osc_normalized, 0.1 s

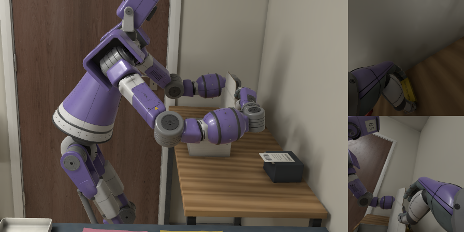R 491 -113 254, -23 83 -51, 26 55 79, 42, tips 15 18 124, 21 75 125, 4 75 125, -12 76 121. L 649 338 17, 0 0 -100, -99 -15 0, 65, tips 15 -9 124, 21 -88 125, 4 -90 125, -13 -90 122. Base. Camera 222 -1705 748, 2 94 -33, 100 0 6

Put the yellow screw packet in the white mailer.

[0.000, 0.000, 0.000, 0.000, 0.000, 0.000, 0.13, 0.000, 0.000, 0.000, 0.000, 0.000, 0.000, 0.000, 0.000, 0.000, 0.000, 0.000, 0.000, 0.000, 0.000, 0.013, 0.000, 0.000, 0.000, -0.05, 0.000, 0.000, 0.000, 0.000, 0.000, 0.000, 0.000, 0.009, 0.000, 0.000, 0.000, 0.000, 0.000, 0.000, 0.000]
